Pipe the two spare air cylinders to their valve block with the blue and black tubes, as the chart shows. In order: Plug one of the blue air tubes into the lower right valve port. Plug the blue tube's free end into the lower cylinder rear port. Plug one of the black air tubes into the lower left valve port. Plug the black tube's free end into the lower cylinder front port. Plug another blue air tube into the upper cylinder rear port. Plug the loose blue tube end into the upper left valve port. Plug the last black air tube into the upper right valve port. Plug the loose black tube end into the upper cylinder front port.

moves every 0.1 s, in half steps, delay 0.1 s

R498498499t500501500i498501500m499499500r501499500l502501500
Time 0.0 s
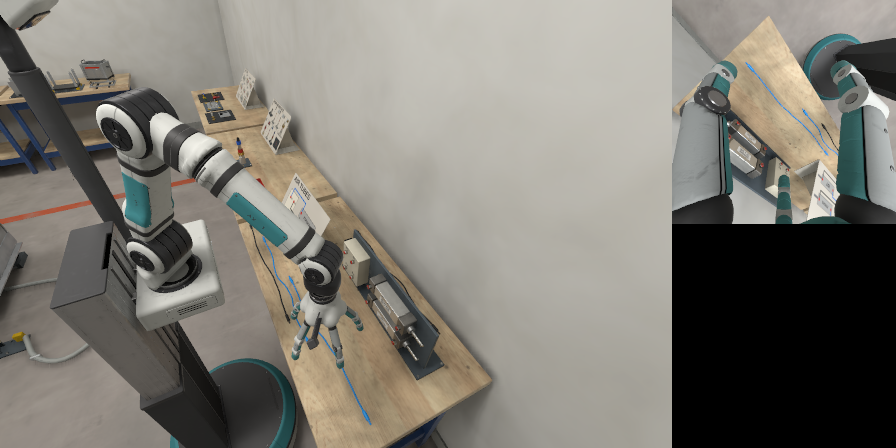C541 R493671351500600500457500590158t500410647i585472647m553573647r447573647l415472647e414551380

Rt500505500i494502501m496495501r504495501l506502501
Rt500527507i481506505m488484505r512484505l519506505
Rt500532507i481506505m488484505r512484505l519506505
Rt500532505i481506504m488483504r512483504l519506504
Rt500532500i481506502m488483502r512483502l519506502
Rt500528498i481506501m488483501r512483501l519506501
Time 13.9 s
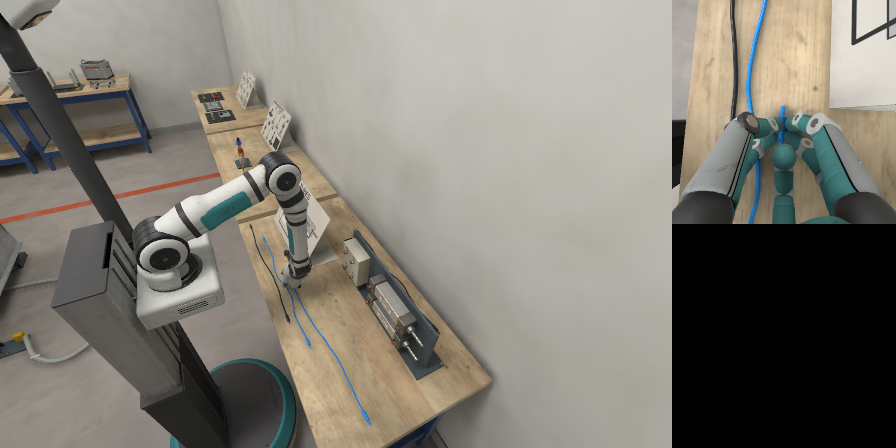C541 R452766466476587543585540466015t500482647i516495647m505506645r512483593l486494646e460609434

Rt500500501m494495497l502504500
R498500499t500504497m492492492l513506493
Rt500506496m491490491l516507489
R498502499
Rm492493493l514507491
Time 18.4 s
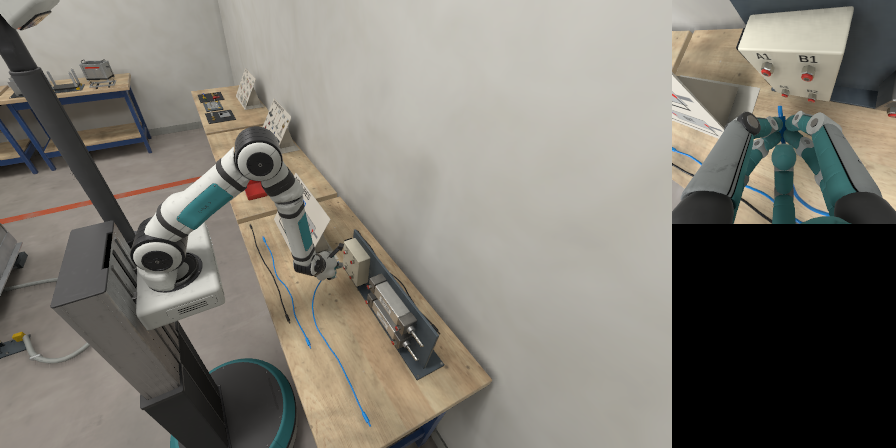C541 R497728451531575559477566429013t500484647i516494647m506504645r512483593l490495644e456582408

R492532485510520524500
R496540486511522526500
R501548490509520526500
R511558497507514519500
R524562505503508509500
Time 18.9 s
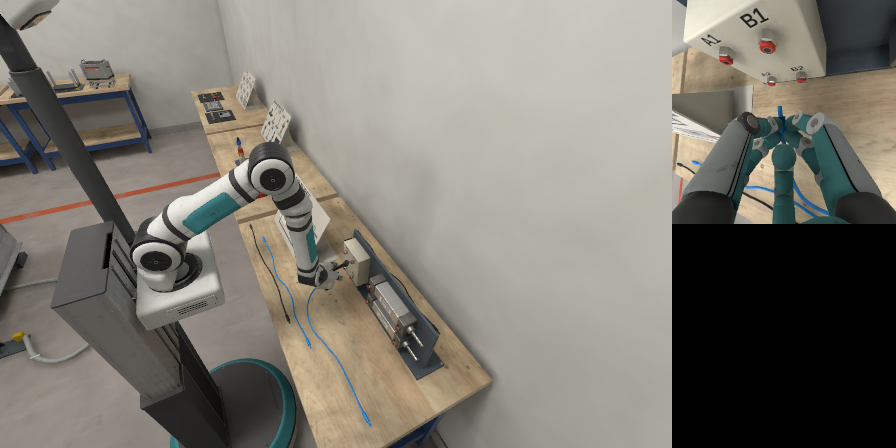C541 R497738448526576560453564439013t500484647i516494647m506504645r512483593l490495644e461589406

R524554509501504502500
R521542508
R510522503
hold
hold
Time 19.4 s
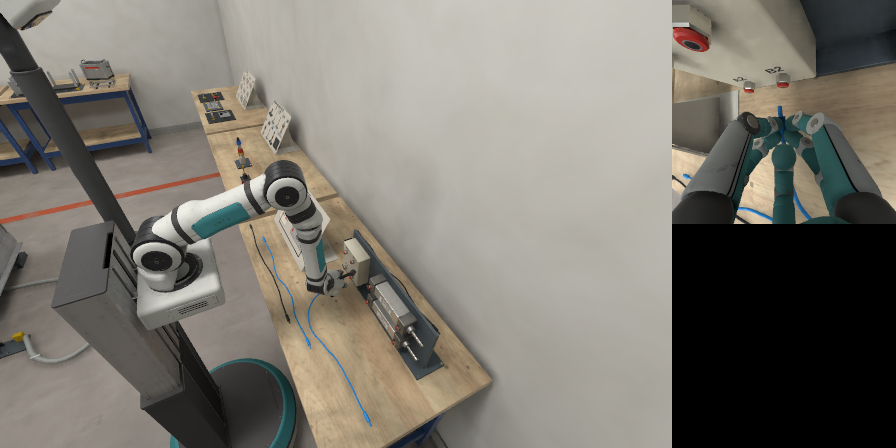C541 R502750450526576560450564441013t500484647i516494647m506504645r512483593l490495644e468602408

R498498499
hold
hold
R498498499
hold
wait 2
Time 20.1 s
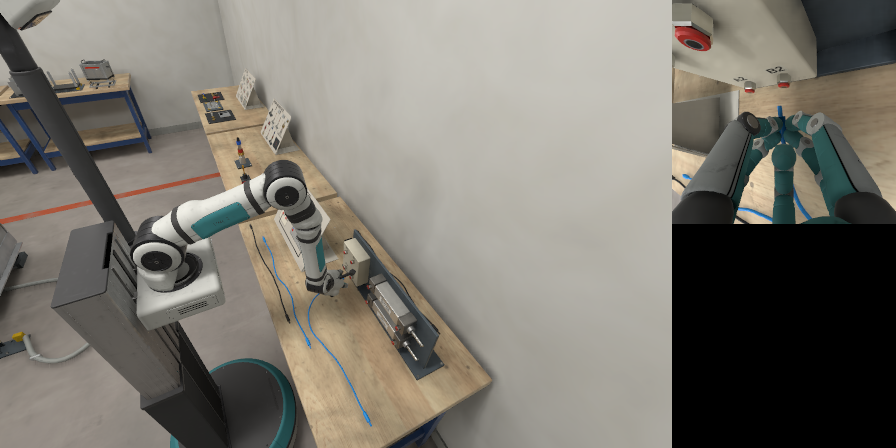C541 R502750450526576560450564441013t500484647i516494647m506504645r512483593l490495644e468602408

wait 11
R499498498
hold
hold
R506496500498504506500
R515494500497506512500
R520492502494508515500
R520492502494508513500
R515492505496504507500
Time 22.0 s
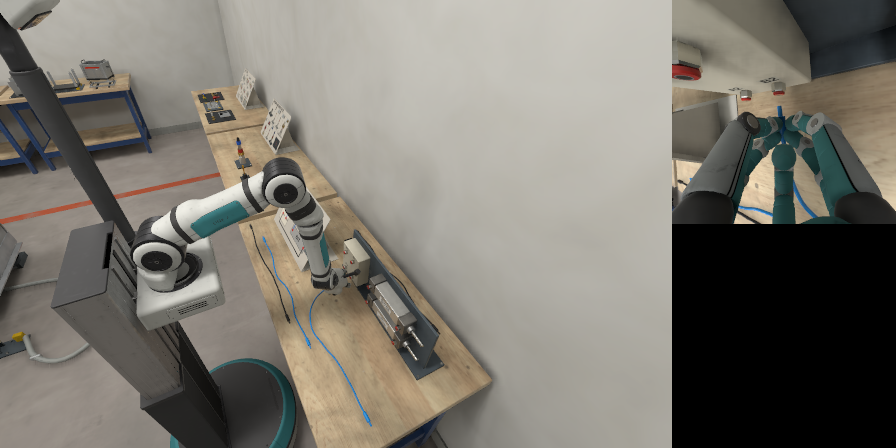C541 R505749451522580556442557442013t500484647i516494647m506504645r512483593l490495644e467601409

R512496503
R510498503
R510498503
R506498502
hold
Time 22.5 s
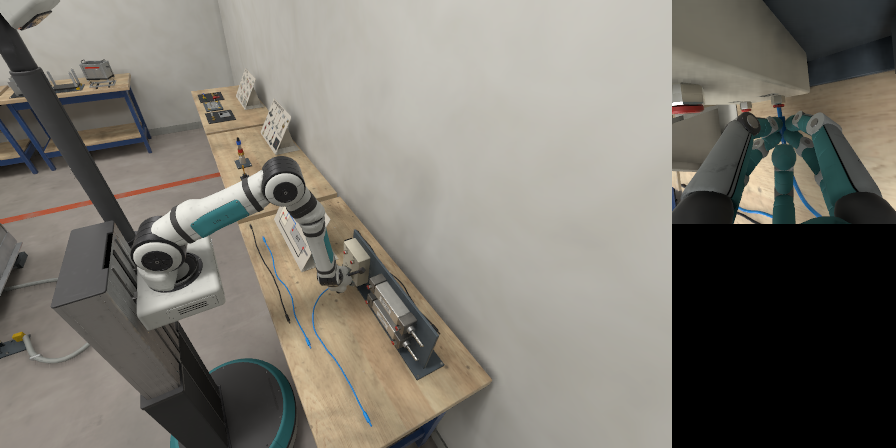C541 R508748452521581555440555442013t500484647i516494647m506504645r512483593l490496644e466600410

R500498500
hold
hold
R500498500
R502496501
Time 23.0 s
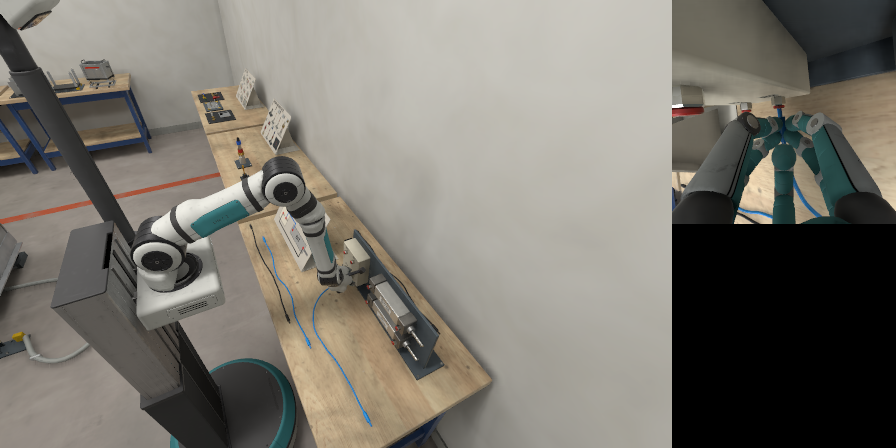C541 R508748452521581555440555442013t500484647i516494647m506504645r512483593l490496644e466600410

R506496502
R508496502
R506498502
R504498501
hold
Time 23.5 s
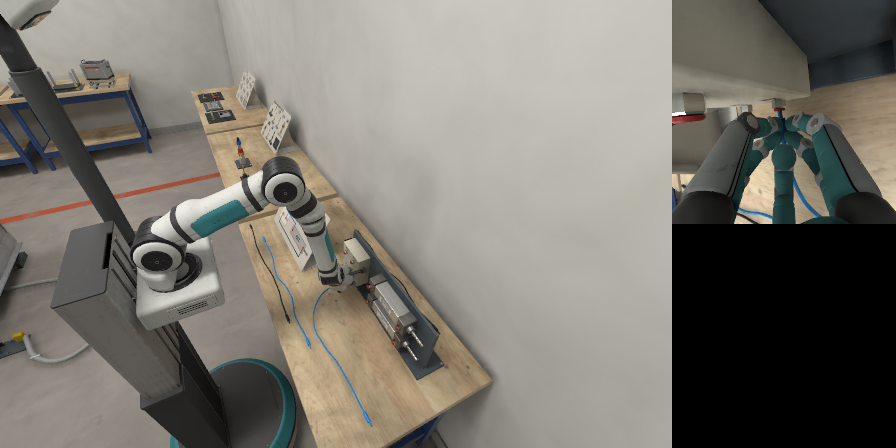C541 R509748453521581555440555442014t500484647i516494647m505506645r512483593l489497644e466600410

hold
Rt500494500i505499499m505507501l492497500
hold
hold
Rm505507500l493498501
Rm502504500l498499502
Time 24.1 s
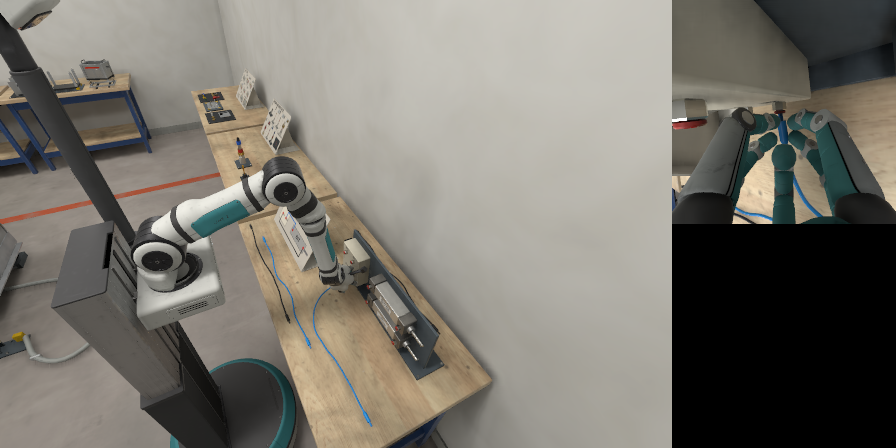C541 R510748453521581555440555442022t500478647i520494646m509511646r512483593l483495644e467600410

Rl500500502
Rl502500502
Rm500500501
hold
hold
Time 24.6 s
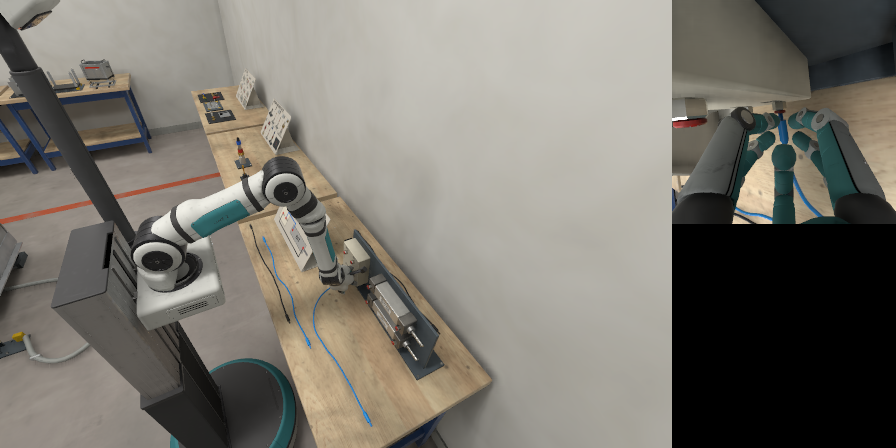C541 R510748453521581555440555442025t500478647i521493646m511515647r512483593l482494647e467600410

R492504498
R484508497
R480510498
R482510499
hold
Rt500500499
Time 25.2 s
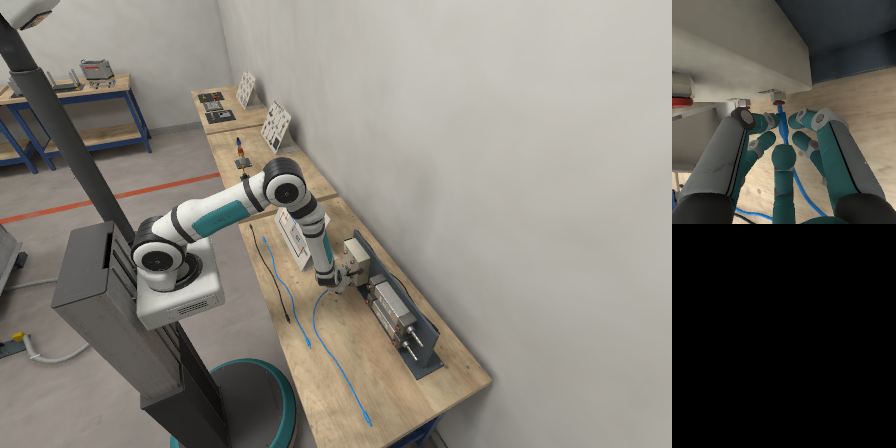C541 R506750453521581555440555442025t500478647i521493646m511515647r512483593l482494647e467602411

Rt500502498
Rt500503498
Rt500504498m495493499l508503499
Rt500499500m490486490l516505490
Rt500497501m490486490l516505490
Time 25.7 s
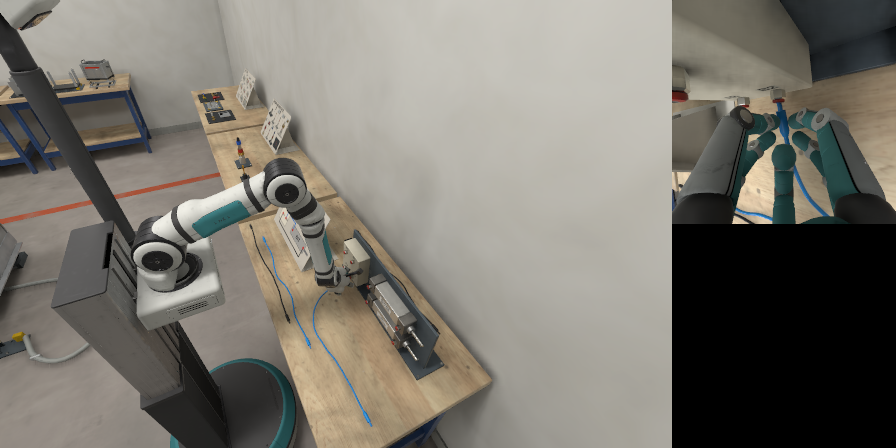C541 R506751453521581555440555442021t500479645i521493646m509512646r512483593l486495646e467602411

Rt500498501m490487489l516505489
Rt500500502m490487489l515506489
Rt500502502m489488489l514507489
Rt500504501
R501500498499502502500t500504500
